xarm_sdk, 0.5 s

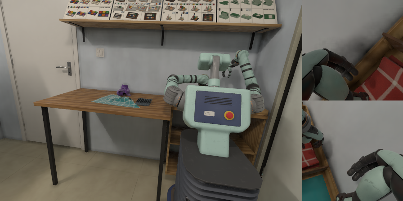R 641 -215 1052, 0 0 -100, 87 50 0, 34, tips 13 16 105, 17 63 105, 4 63 105. L 701 -33 860, 14 1 -99, -99 -1 -14, 33, tips 13 -16 104, 18 -62 106, 4 -62 105. Base. Camera -748 240 1158, 95 13 -27, 15 -99 6
right.set_servo_cartesian([640.7, -214.8, 1052.3, 180.0, 0.0, 120.1])
right.set_gripper_position(363)
right.move_thumb(12.5, 15.7, 104.5)
right.move_index(17.4, 62.9, 105.0)
right.move_middle(3.6, 62.6, 105.3)
left.set_servo_cartesian([701.1, -32.7, 859.9, -171.9, 0.3, -89.6])
left.set_gripper_position(350)
left.move_thumb(12.5, -16.5, 104.4)
left.move_index(17.9, -62.4, 105.7)
left.move_middle(3.5, -62.2, 105.2)
base.move(0.0, 0.0, 0.0)

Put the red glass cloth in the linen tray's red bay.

right.set_servo_cartesian([640.6, -214.8, 1052.3, 179.9, 0.1, 120.1])
right.set_gripper_position(361)
right.move_thumb(12.6, 15.6, 104.5)
right.move_index(17.4, 62.7, 105.0)
right.move_middle(3.6, 63.2, 105.8)
left.set_servo_cartesian([675.7, -16.3, 906.8, -171.8, -0.1, -92.8])
left.move_thumb(12.6, -16.6, 104.3)
left.move_index(17.9, -62.3, 105.8)
left.move_middle(3.6, -62.3, 105.1)
base.move(0.2, 0.0, 0.0)
